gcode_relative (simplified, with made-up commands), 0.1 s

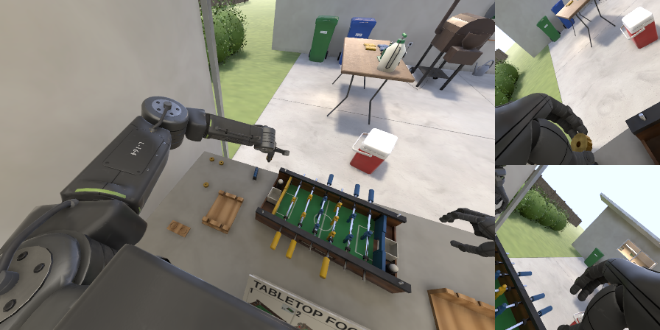R 427 -362 296, 38 14 -91, 86 32 41, 38, tips 12 14 105, 20 64 105, 5 65 105, -8 34 56, -18 33 50. L 635 121 159, 0 -1 -100, -100 -6 0, 18, tips 12 -24 105, 20 -54 105, 6 -56 106, -8 -35 48, -18 -35 43. Base. Camera 127 27 682, 62 24 -75, 36 -93 0

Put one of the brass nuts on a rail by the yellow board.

T1 G91 G1 X0.0 Y-0.6 Z-0.2 A0.0 B0.0 C0.0 S37.4
T2 G91 G1 X4.6 Y-16.8 Z-6.4 A0.0 B0.0 C-0.5 S4.2
T2 M100 (thumb) 0.0 1.2 0.0
T2 M100 (index) 0.0 -0.9 0.0
